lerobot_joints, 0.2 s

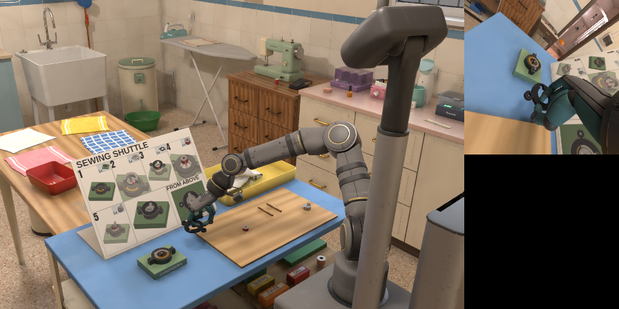R joints 41 47 66 100 -22 34 -42, 506 166 68, 1 -1 -100, 42 91 0, 2, tips 15 28 91, 15 48 92, 5 37 53. Torso joints 534. Base. Camera -454 842 833, 70 -58 -41, -64 -77 0
{"j1.pos": 40.5, "j2.pos": 47.3, "j3.pos": 66.3, "j4.pos": 100.2, "j5.pos": -22.1, "j6.pos": 33.9, "j7.pos": -42.2, "grip.pos": 3, "thumb_x.pos": 15.2, "thumb_y.pos": 27.9, "thumb_z.pos": 90.5, "index_x.pos": 15.2, "index_y.pos": 48.0, "index_z.pos": 92.5, "middle_x.pos": 5.2, "middle_y.pos": 37.4, "middle_z.pos": 53.1, "t1.pos": 534.1, "forward.pos": 0.0, "left.pos": 0.0, "turn_left.pos": 0.0}

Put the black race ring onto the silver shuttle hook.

{"j1.pos": 34.4, "j2.pos": 37.4, "j3.pos": 59.3, "j4.pos": 105.9, "j5.pos": -20.9, "j6.pos": 23.0, "j7.pos": -26.4, "grip.pos": 0, "thumb_x.pos": 17.2, "thumb_y.pos": 45.9, "thumb_z.pos": 79.6, "index_x.pos": 20.3, "index_y.pos": 30.0, "index_z.pos": 78.6, "middle_x.pos": 5.2, "middle_y.pos": 36.9, "middle_z.pos": 53.3, "t1.pos": 534.1, "forward.pos": 0.1, "left.pos": -0.2, "turn_left.pos": 0.0}
